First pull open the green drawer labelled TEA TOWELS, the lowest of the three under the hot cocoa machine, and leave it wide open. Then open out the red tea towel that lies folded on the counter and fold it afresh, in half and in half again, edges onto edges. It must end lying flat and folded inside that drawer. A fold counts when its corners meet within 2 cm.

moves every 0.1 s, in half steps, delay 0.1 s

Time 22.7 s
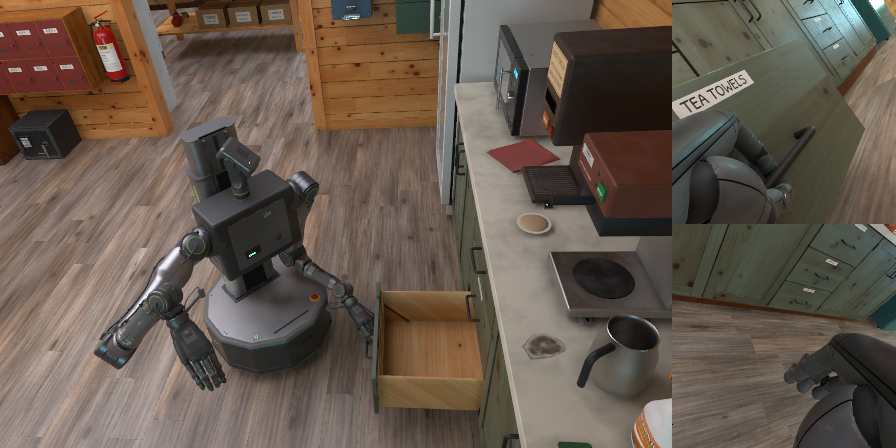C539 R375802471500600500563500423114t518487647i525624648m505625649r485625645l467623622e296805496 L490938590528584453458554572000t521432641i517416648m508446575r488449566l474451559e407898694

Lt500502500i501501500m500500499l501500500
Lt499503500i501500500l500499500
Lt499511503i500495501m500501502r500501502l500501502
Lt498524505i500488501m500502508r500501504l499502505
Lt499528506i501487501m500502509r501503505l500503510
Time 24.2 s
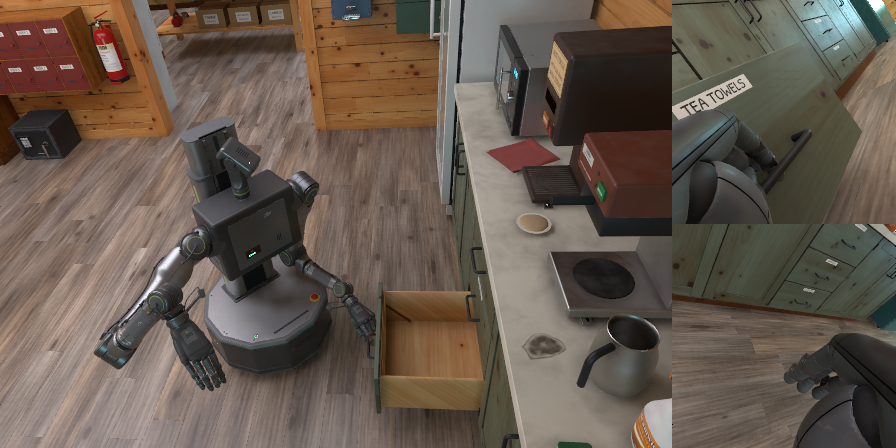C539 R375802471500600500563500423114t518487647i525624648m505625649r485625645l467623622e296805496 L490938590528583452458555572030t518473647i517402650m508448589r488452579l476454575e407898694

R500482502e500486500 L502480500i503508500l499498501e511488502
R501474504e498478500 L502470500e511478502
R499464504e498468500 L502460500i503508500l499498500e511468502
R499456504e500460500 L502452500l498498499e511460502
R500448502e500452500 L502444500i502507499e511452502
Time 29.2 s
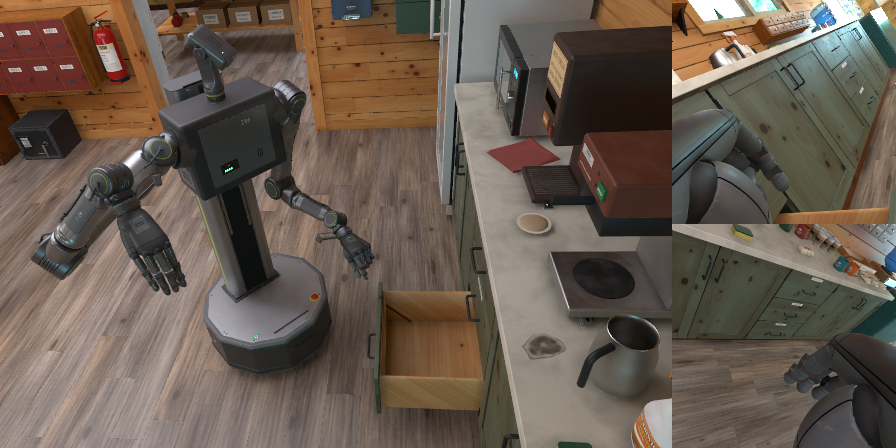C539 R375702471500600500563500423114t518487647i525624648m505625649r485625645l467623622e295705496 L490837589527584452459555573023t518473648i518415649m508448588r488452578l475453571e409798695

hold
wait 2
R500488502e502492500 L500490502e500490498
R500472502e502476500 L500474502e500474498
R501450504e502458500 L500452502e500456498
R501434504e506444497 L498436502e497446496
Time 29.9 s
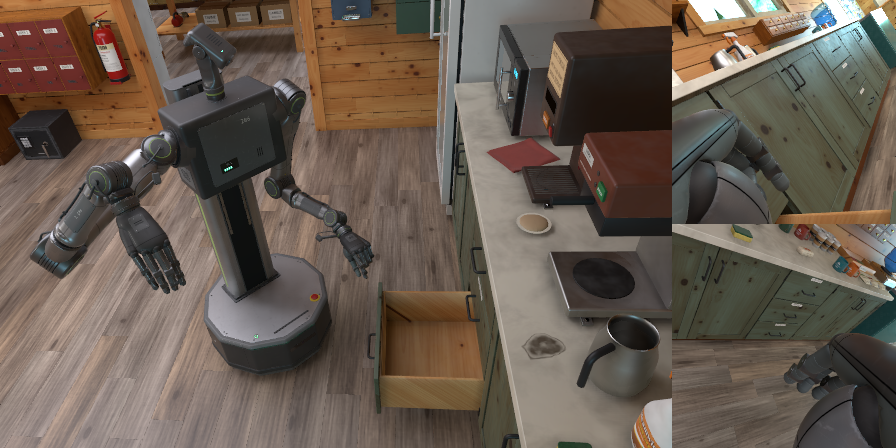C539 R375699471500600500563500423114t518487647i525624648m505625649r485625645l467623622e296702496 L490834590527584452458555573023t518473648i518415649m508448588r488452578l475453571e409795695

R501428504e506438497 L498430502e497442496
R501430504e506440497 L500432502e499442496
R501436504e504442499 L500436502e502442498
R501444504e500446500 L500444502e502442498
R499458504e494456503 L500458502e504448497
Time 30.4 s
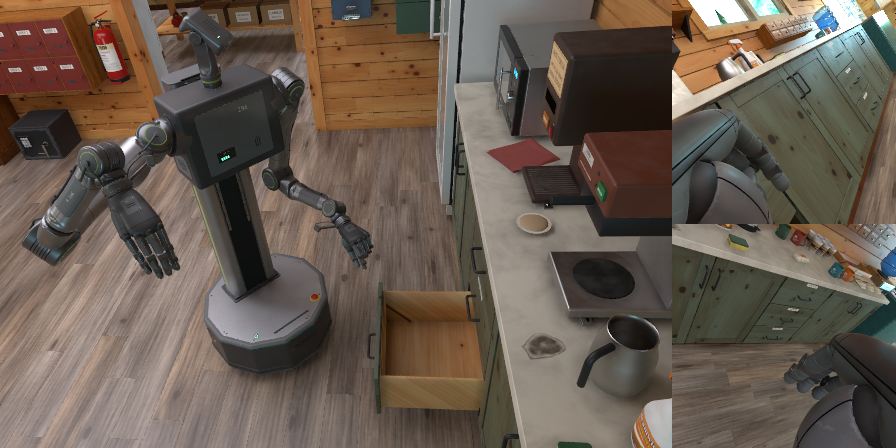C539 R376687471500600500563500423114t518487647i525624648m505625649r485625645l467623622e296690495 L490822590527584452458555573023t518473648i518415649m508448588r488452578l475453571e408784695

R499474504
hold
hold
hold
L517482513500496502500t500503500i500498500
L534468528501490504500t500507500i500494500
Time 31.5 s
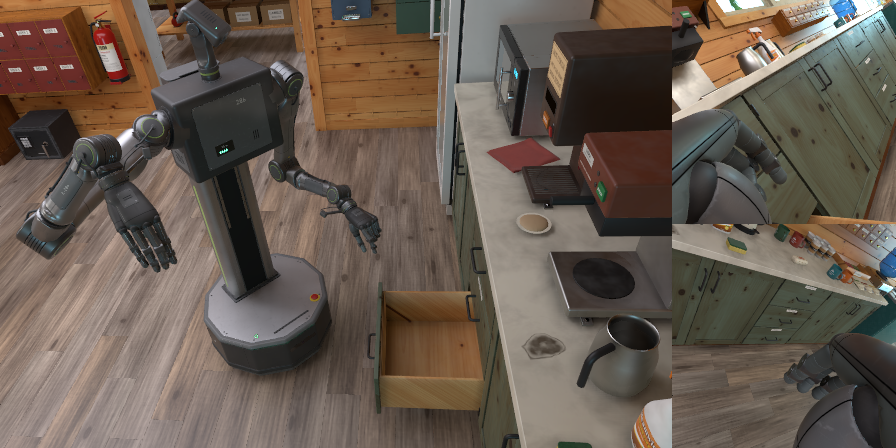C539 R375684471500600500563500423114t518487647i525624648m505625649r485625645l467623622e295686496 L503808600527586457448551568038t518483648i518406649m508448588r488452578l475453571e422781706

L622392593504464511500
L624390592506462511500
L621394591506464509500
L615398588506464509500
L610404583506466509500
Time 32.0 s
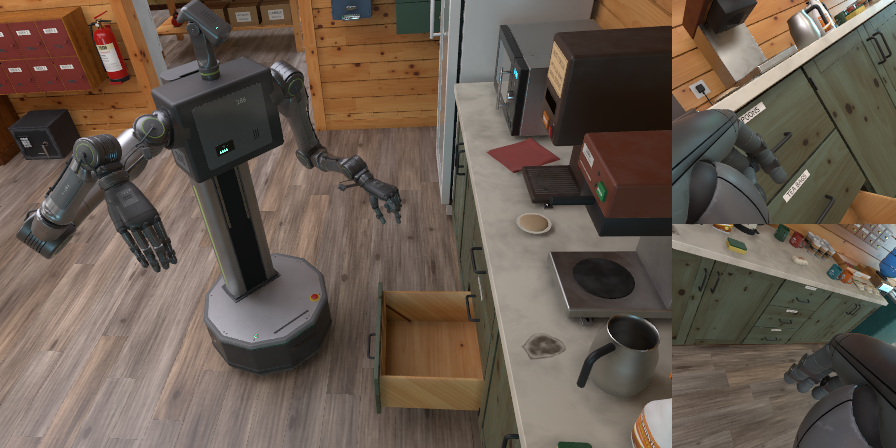C539 R375684471500600500563500423114t518487647i525624648m505625649r485625645l467623622e295686496 L525789617528590466430544556038t518483648i518406649m508448588r488452578l475453571e454774724

L605406582506468509500
L603408578506470509500
L598412577506470509500
L595414573506472509500
L595416573506472509500
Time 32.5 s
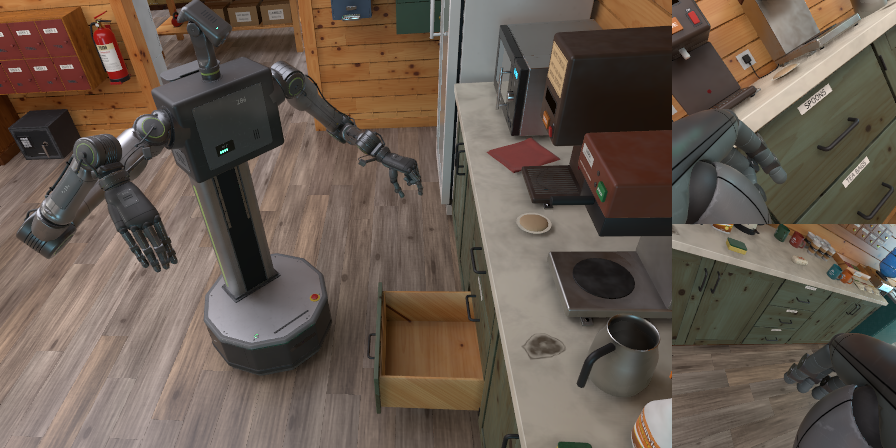C539 R376684471500600500563500423114t518487647i525624648m505625649r485625645l467623622e295686496 L545772632528592474417537542038t518483648i518405649m508448588r488452578l475453571e488750740

L595418573506472509500
L595416571503472507500
L599418571504472509500
L609418571502470512500
L621420568503466514500
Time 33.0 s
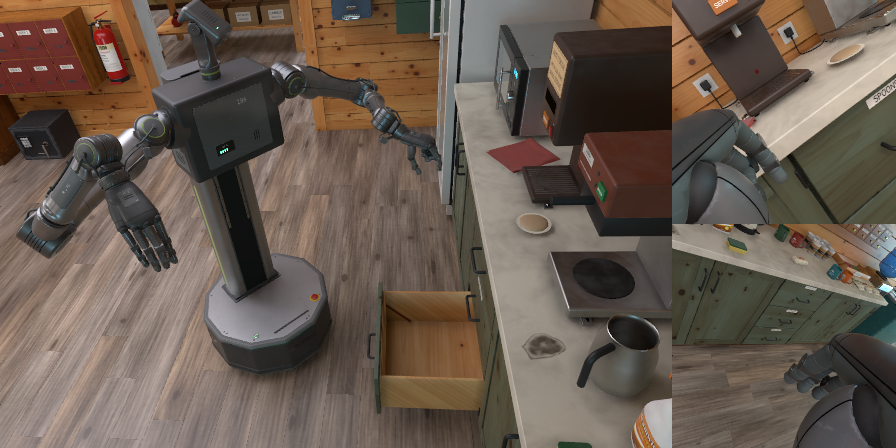C539 R376684472500600500563500423114t518487647i525624648m505625649r485625645l467623622e295686496 L564757646526595481409530527038t518483648i518405649m508448588r488452578l475453571e510714750

L645424566499462518500
L664430560498456521500
L675442550494456523500
L675454540493456526500
L665468530493458526500
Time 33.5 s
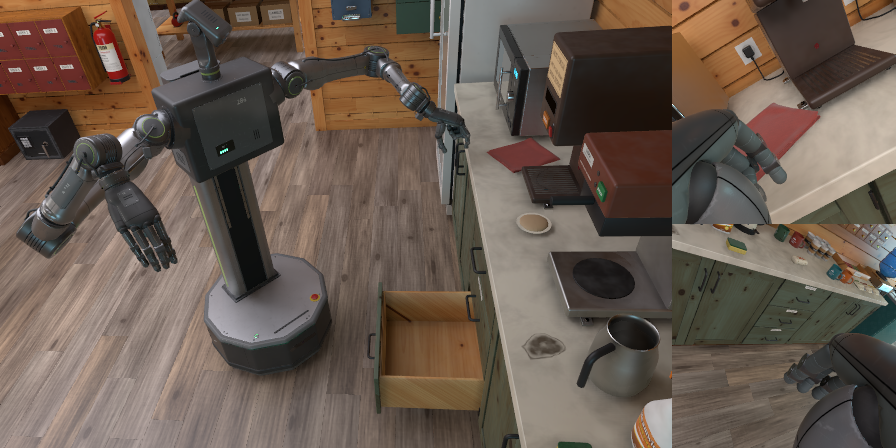C539 R376684471500600500563500422114t518487647i525624648m505625649r485625645l467623622e295686496 L592744658517598486401517502038t518483648i518405649m508448588r488452578l475453571e521694744

L651476522492460524500
L625486515494466520500
L598490510495474515500
L562496506496484511500
hold
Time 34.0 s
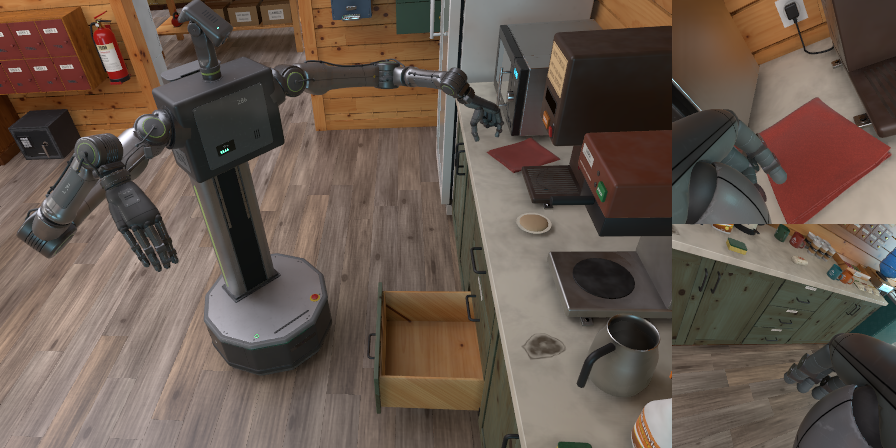C539 R376684472500600500563500423114t518487647i525624648m505625649r485625645l467623622e295686496 L619740663505598483403501478038t518483648i518405649m508448588r488452578l475453571e530702726

L510500500
hold
hold
hold
hold
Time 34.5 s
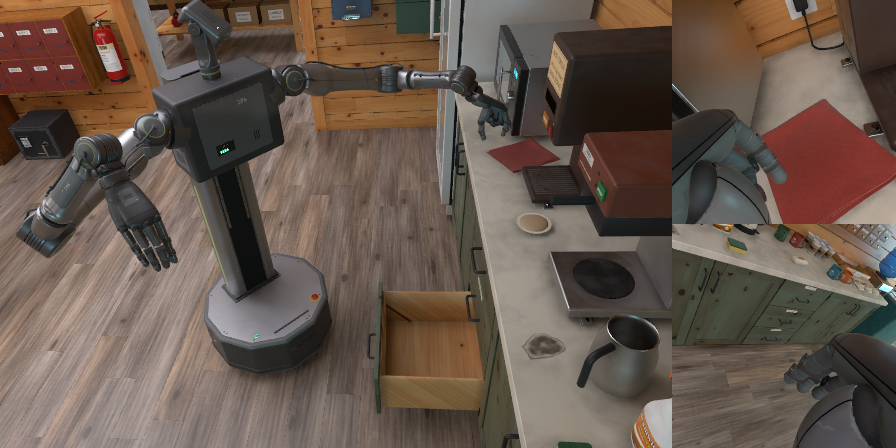C539 R376684472500600500563500422114t518487647i525624648m505625649r485625645l467623622e295686496 L622740663504598483403499476038t518483648i518405649m508448588r488452578l475453571e531703724

hold
L496496501
L494496501
hold
hold
hold
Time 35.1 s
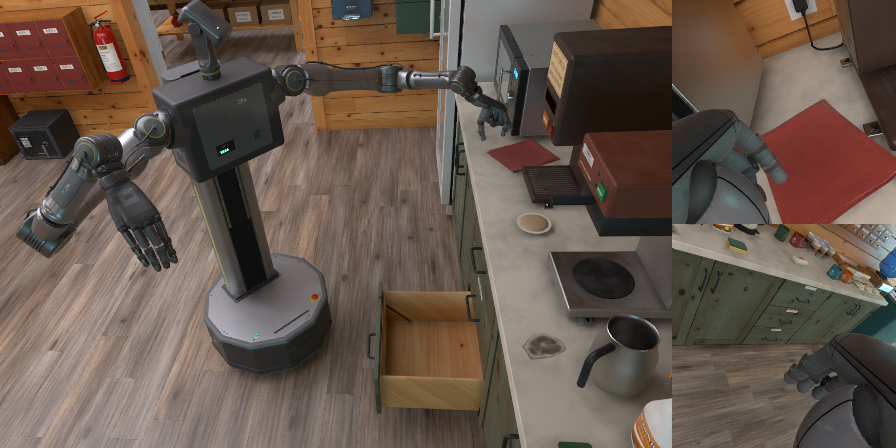C539 R376684472500600500563500423114t518487647i525624648m505625649r485625645l467623622e295686496 L621740662504598483403500476038t518483648i518405649m508448588r488452578l475453571e531703724

L500500500500498500500
L517510493500490498500
L536524485500482498500
L559540477497472496500
L574550470497466496500
L579556467497462496500
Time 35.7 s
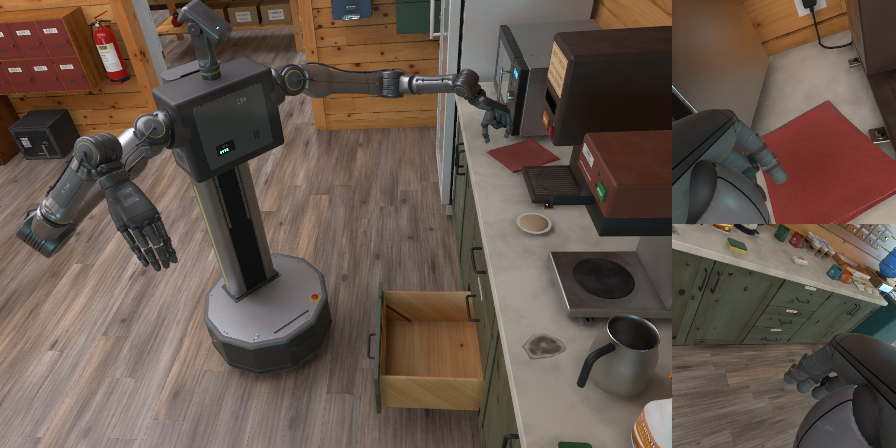C539 R376684472500600500563500423114t518487647i525624648m505625649r485625645l467623622e295686496 L627744661506598482406500467038t518483648i518405649m508448588r488452578l475453571e533710713

L575556467497464496500
L558550473499470496500
L539542480499480496500
L520534490
L507530497502494498500
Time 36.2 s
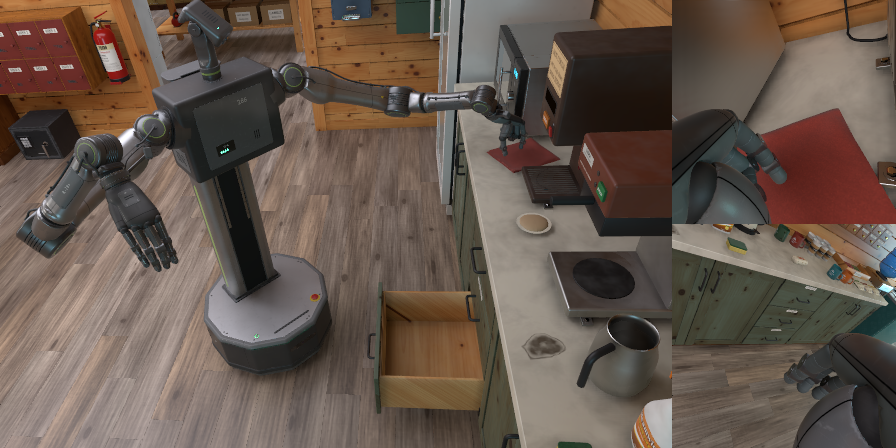C539 R376684471500600500563500423114t518487647i525624648m505625649r485625645l467623622e295685496 L640754655510598482414500449038t518483648i518405649m508448588r488452578l475453571e536715693

L502528500
L498526500
L498518500
hold
Lt500500501
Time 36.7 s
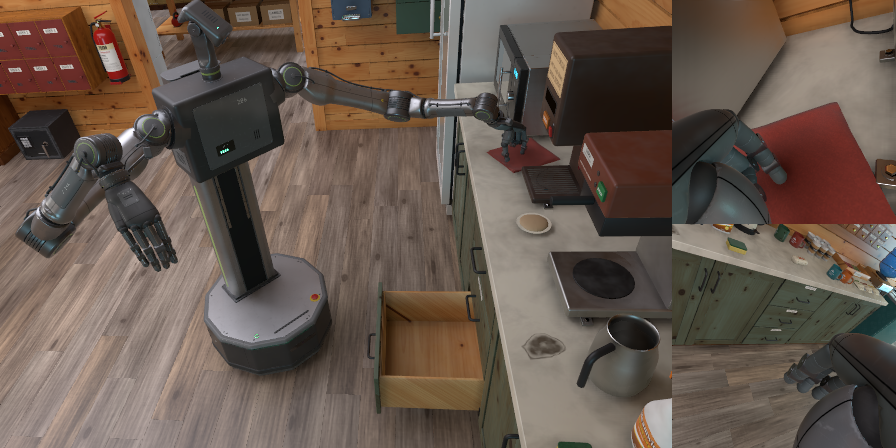C539 R376684472500600500563500423114t518487647i525624648m505625649r485625645l467623622e295686496 L641758655512598483415501447038t518483647i518405649m508448588r488452578l475453571e536717691

hold
hold
L491508508502510500500
L482508514506522501500
L474506521511534502500
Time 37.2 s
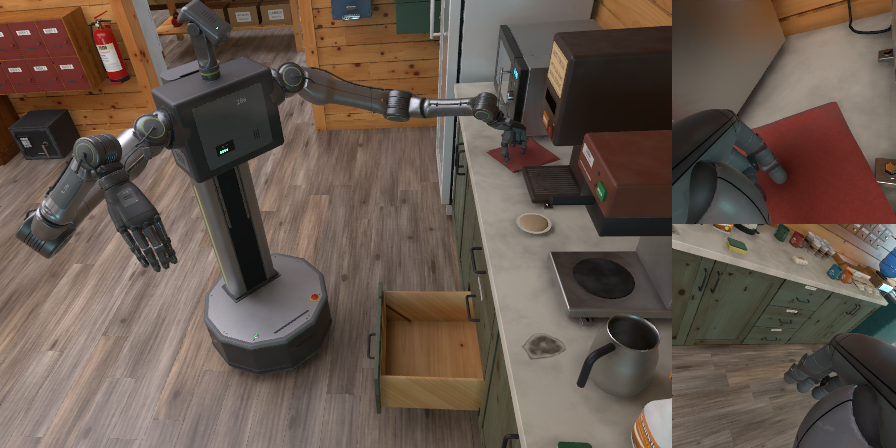C539 R376684471500600500563500423114t518487647i525624648m505625649r485625645l467623622e295686496 L640758655511598483413501451037t520482648i518405649m508448588r488452578l475453571e536717693

L468506526513540504500t497501500
L465506531513544504500t495501500
L466506535513546504500t494502500
L467506539515546503500t494502500
L469506543515546503500
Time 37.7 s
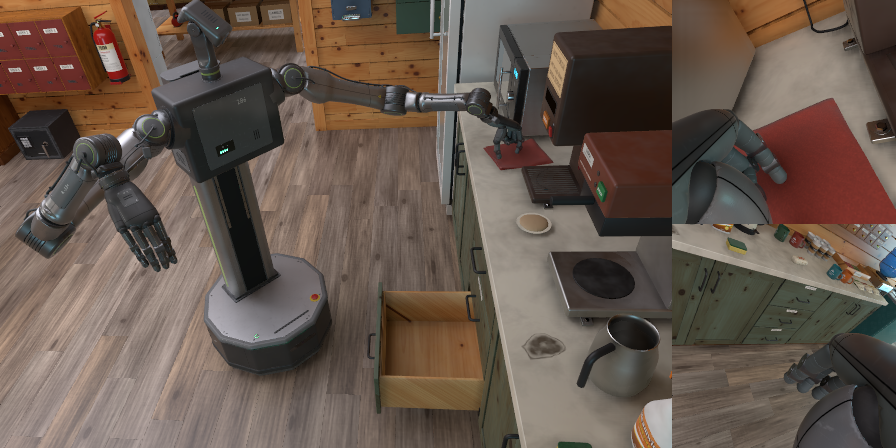C539 R375684472500600500563500423114t518487647i525624648m505625649r485625645l467623622e295686496 L635758660504599489403502476037t520482648i518405649m508448588r488452578l475453571e533716706

L470506546515546501500t494503500
L473506550515546501500
L473506552514546499500
L474506554514546499500
L474506558514546497500
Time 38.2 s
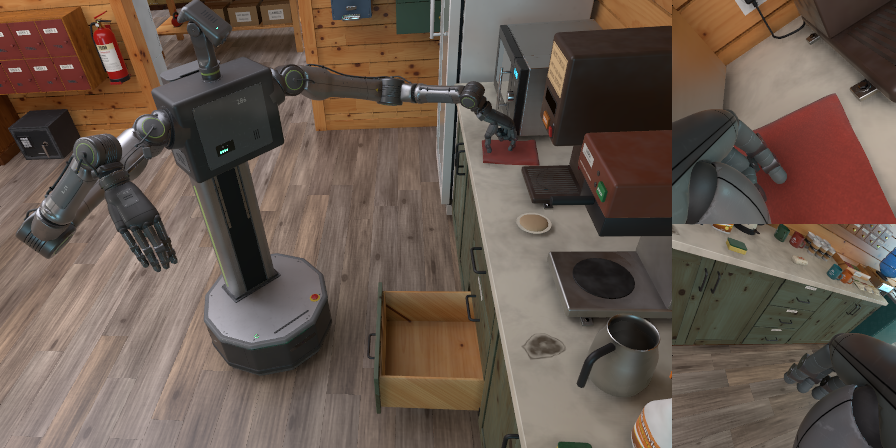C539 R376684472500600500563500423114t518487647i525624648m505625649r485625645l467623622e295686496 L630758669501600498400501506038t517483648i518405649m508448588r488452578l475453571e530712719

L477506559513546495500t497503499
L477506561511546496500
L479506563511546496500t498503500
L480506565511546494500t499502500
L480506567511546494500
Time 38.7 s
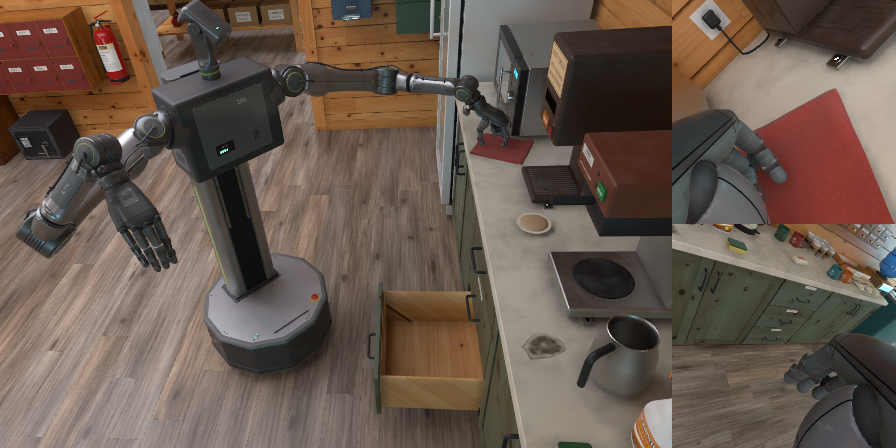C539 R376684472500600500563500423114t518487647i525624648m505625649r485625645l467623622e295686496 L626758680504600505406501535039t516484647i518405649m508448588r488452578l475453571e527705731

L481506569513546493500t500502500
L483506570511546494500t500502501
L485506572511544492500
L486506576510544490500t501502501
L488506578510544490500
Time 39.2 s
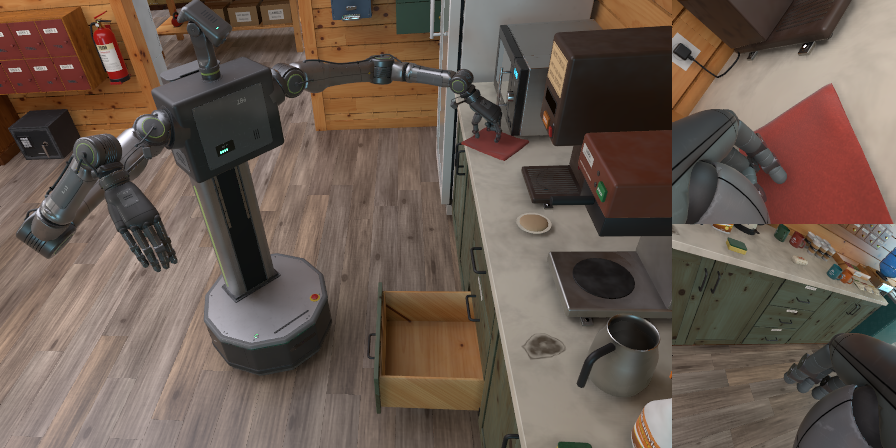C539 R376684471500600500563500423114t518487647i525624648m505625649r485625645l467623622e295686496 L623758692510599511421501561038t517483648i518405649m508448588r488452578l475453571e523697741

L489508581508546490500
L491508581508546490500
L493508583506546489500t501503500
L496508584506546489500
L498506586506544487500
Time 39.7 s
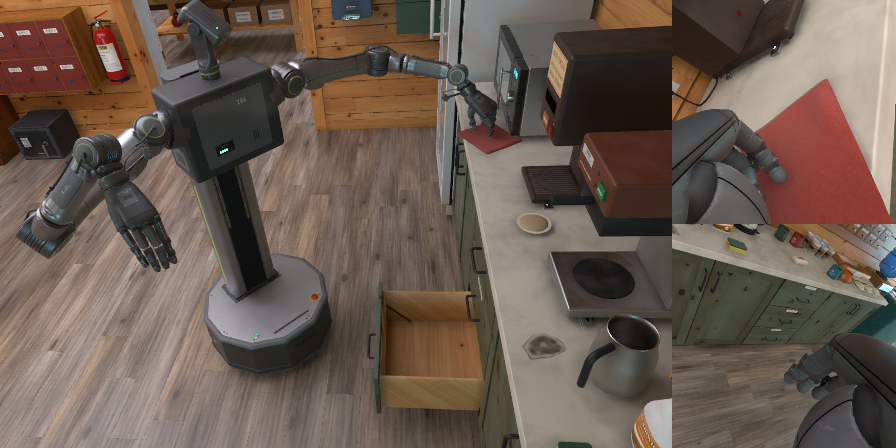C539 R375684471500600500563500423114t518487647i525624648m505625649r485625645l467623622e295686496 L622758705519597513440501580038t517483648i518405649m508448588r488452578l475453571e520692746

L499506580504542487500
L499506569504536489500
L499506549502526491500
Lt502503500
L497506515500506498500t502503501
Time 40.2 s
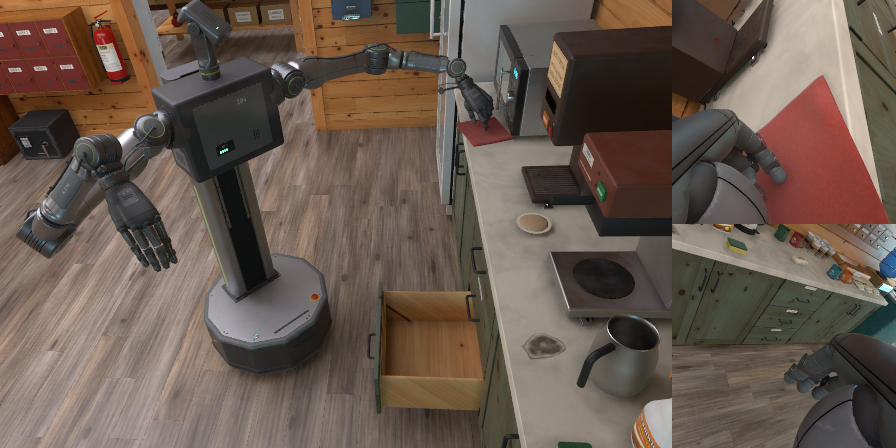C539 R376684472500600500563500423114t518487647i525624648m505625649r485625645l467623622e295686496 L622758718529595511462501592038t517483648i518405649m508448588r488452578l475453571e519691748

L497504507
Li499501501
Lt503503500i500501500
L499502504t502501500i500502500
L497488505t501496500i500505500
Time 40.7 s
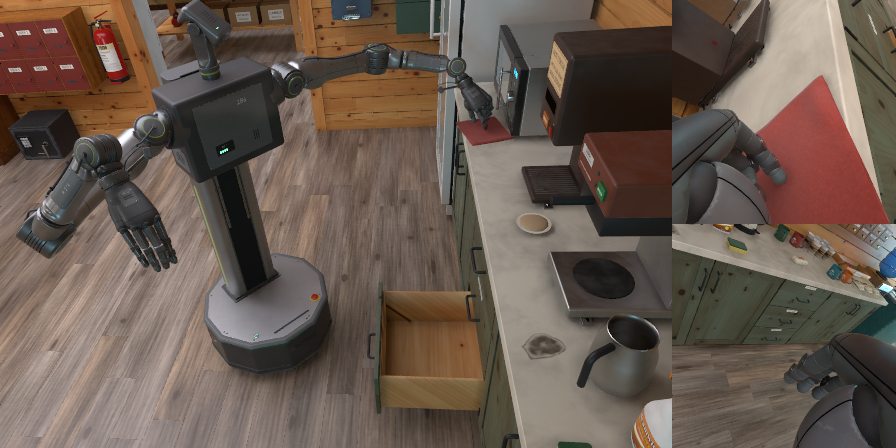C539 R376684472500600500563500423114t518487647i525624648m505625649r485625645l467623622e295686496 L622758719529595511462501593038t517483648i518406649m508448588r488452578l475453571e519691748

L497472507500500498500t501492500i500508500
L496464519504498487500t500490500i500506500
L494462532510498478500t500496500i500506500
L490472543514498469500t500497500
L489482549516498464500t501495499i501508499l500500499
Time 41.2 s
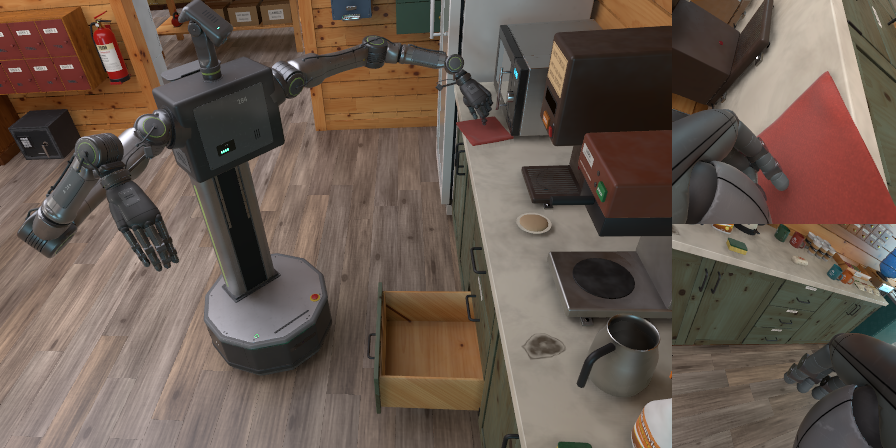C539 R376684472500600500563500423114t518487647i525624648m505625649r485625645l467623622e295686496 L623754722535593514462501592025t518474648i518414650m508448588r488452578l475453571e517684751

R496500501 L491490547516496466500t501484497i502517496m500500497r500500497l500500497
L491494540513496473500t500501500i500501500m500500501r499500500l500501500
L493496530511498482500t499504501i499494501r500500501
Lr500500502
hold
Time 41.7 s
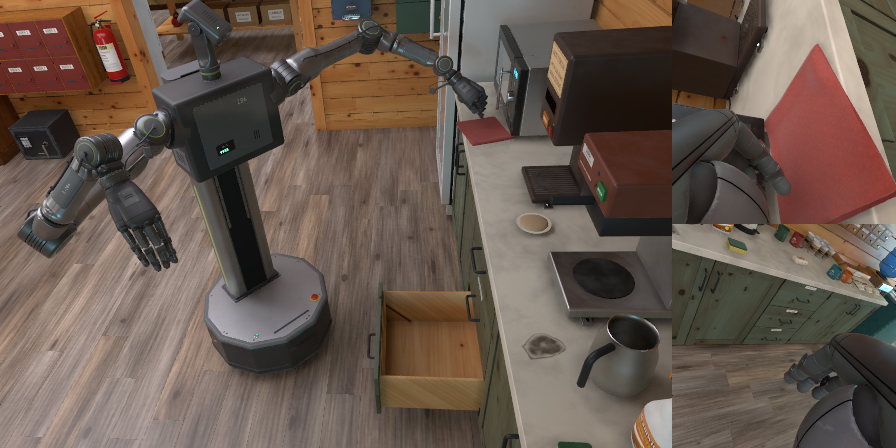C539 R376684472500600500563500423114t518487647i525624648m505625649r485625645l467623622e295686496 L622752730552583523460500592020t518471648i518418649m508448589r488452578l475454571e512670757

L494496503t500501500
hold
hold
L494498501
L496512501
L496526501
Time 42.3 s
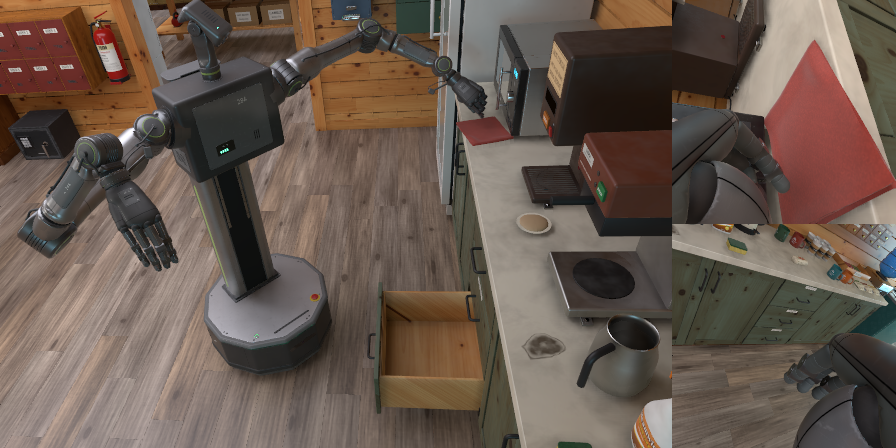C539 R376684472500600500563500423114t518487647i525624648m505625649r485625645l467623622e295686496 L622752731552582523460499592021t518472648i518417649m508448589r488452579l475454571e512670757

L496532501
L496530501
L496524501
L496518501
L496510501
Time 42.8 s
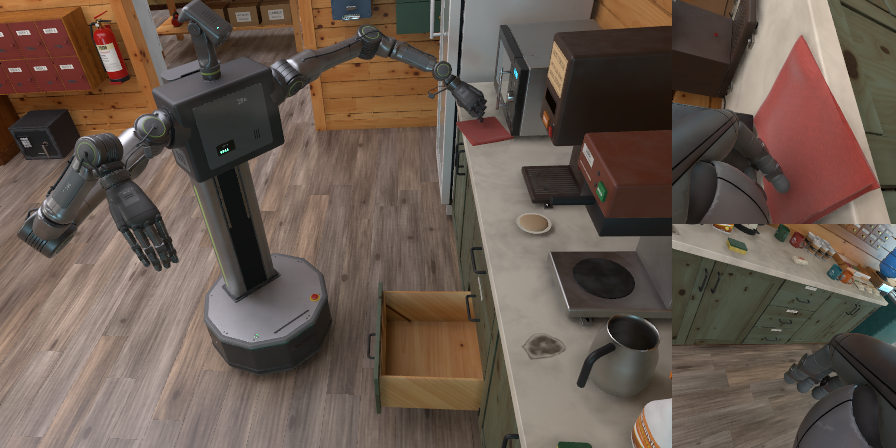C539 R376684472500600500563500423114t518487647i525624648m505625649r485625645l467623622e295686496 L622757731552582523460499592021t518472648i518417649m508448589r488452579l475454571e511677758

L496504501
hold
hold
Li500498500
hold
L496502503
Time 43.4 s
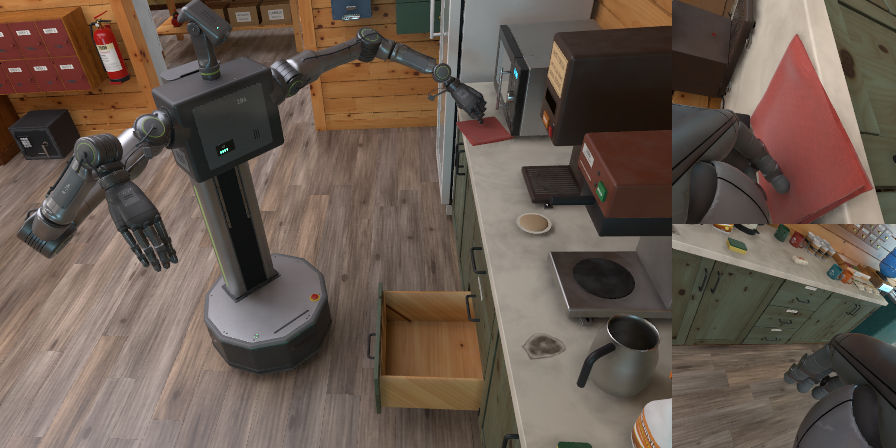C539 R376684472500600500563500423114t518487647i525624648m505625649r485625645l467623622e295686496 L622759731552582523460500592021t518472648i518417649m508448589r488452579l475454571e511679758

Li500498501
hold
Li500497501
L496504503
R498498500
hold
Li501497501
hold
Li501496501
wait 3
L496504503498500500500t500497500i500503500
Lt500495500i500505500
L497504505498502500500i500505500
